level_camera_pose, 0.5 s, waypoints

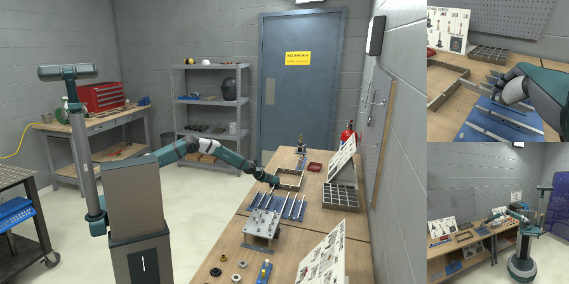R 334 791 1505, 24 80 54, 91 0 -41, 0, tips 15 39 124, 21 54 125, 4 55 125. Base. Camera 900, -1 32 95, 100 3 0
R584698626524580554591500459000t500500500i500500500m500500500 B500500500

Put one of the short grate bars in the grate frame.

R583698627524580554591500459000t504517494i499488495m500494497 B509500495
